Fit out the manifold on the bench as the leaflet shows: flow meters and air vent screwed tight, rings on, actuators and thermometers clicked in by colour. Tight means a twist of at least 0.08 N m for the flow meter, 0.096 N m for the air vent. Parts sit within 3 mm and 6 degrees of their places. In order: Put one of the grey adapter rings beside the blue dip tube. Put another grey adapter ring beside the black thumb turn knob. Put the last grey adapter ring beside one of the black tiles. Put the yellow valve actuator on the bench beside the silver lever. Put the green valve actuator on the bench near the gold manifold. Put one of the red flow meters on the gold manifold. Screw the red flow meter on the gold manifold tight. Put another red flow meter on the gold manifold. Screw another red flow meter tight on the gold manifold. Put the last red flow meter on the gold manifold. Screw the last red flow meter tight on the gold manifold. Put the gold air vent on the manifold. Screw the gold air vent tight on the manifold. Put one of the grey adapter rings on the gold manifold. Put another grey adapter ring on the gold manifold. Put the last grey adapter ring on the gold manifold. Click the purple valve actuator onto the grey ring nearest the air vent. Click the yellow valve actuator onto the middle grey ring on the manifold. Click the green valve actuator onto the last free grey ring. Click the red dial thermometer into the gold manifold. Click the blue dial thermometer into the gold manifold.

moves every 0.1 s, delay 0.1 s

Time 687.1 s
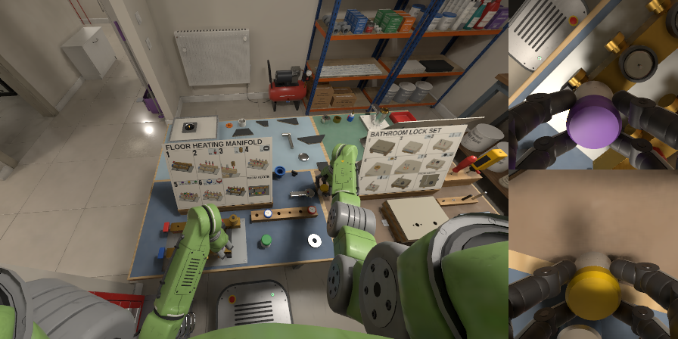C554 R585700365500600500543500410025t519480646i518521646m482521646r482479646e563621293 L468682294500600501423499564030t518523646i518478646m482479645r482522646e445632221 E494554

Rt500527485i500459476m500459476r500541476 Lt500507501i500493501m500492501r500508501
Rt499523488i500465480m500466481r500535480 Lt500503501i500496501m500496501r500504501
R500495499t499520490i500469484m500470484r500532484 L499498499t500500501r500501501
R499483498t499518492i500471486m500472486r500530486 L499488500
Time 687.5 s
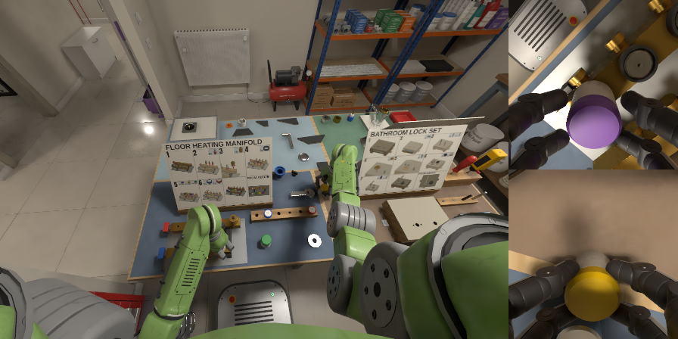C554 R585700365500600500543500410020t519482645i518518645m482517645r482482645e562621293 L468682294499600501423499564041t518529647i518472646m482472646r482529647e445632221 E494554

R495470497t499517492i500472486r500529486 L499478505t500499500
R485461492m500473487r500528487 L498474521
R474460486500502500500t499517493i500473487 L496477538
R462470479499503500500m500474487 L495485551
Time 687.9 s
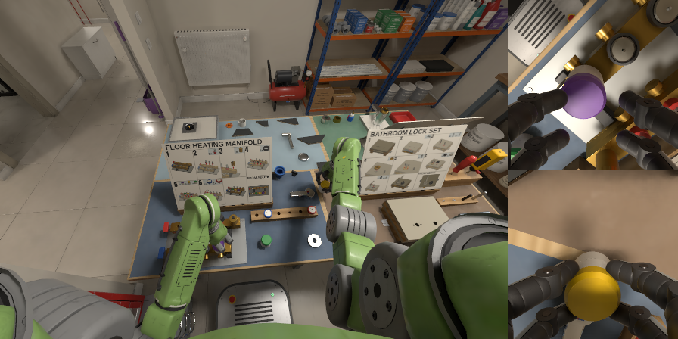C554 R580686362500600501542500409020t519482645i518518645m482517645r482481645e559619288 L467673303500600501423499564040t518528647i518472646m482472646r482528647e448629230 E494554

R453482476499503500500 L492493555
R449488474499503501500 L482496554500500500500
R449489473499504501500 L470495546
R449490472499504501500 L457495528
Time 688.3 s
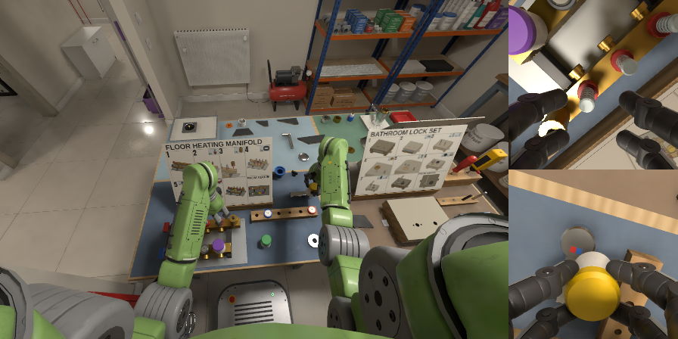C554 R561680352500600501537500407020t519482645i518518645m482517645r482481645e552620275 L460670324500600499423500564040t518528647i518472646m482472646r482528647e452627250 E494554

R449490472499504500500 L448494511
R449489472499504500500 L443494498
R448489472499504501500t499516493m501475488 L441495491
R449490472499503501500 L441495489
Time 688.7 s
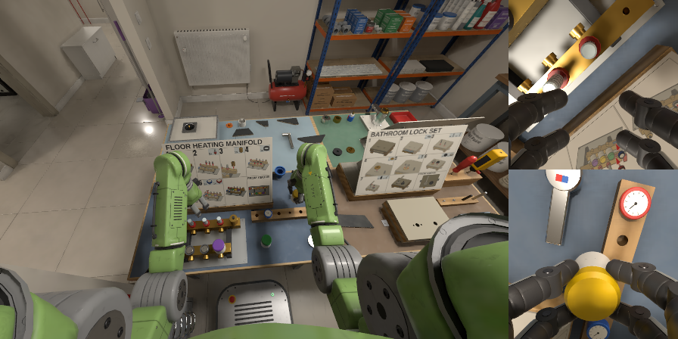C554 R540675341501600500532500405020t519482645i518518645m482517645r482481645e547621265 L438668326500600500423500564040t518528647i518472646m482472646r482528647e449625252 E494554

R450490473499503501500 L442496489
R450490474499504501500i501474487m501475488r501527487 L442495489
R449490474500504501500 L443495487
R450490473500504501500 L444495483
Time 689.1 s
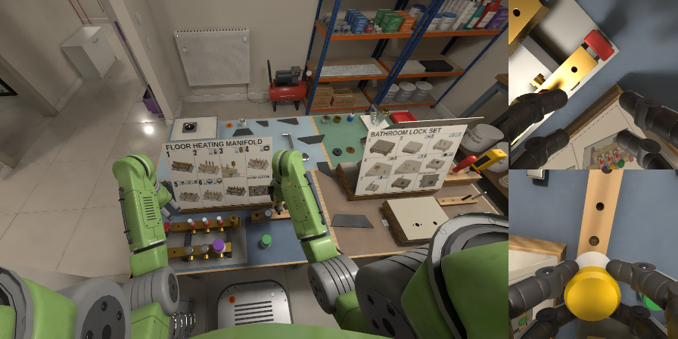C554 R520671331501600500527500404020t519482645i518518645m482517645r482481645e545621259 L414666321500600500423500564040t518528647i518472646m482472646r482528647e444623253 E494554

R450490472499503501500e495496496 L445496478
R450490472499503501500 L447495474
R449490473499504501500 L449495471
R449493473500504501500 L452496468
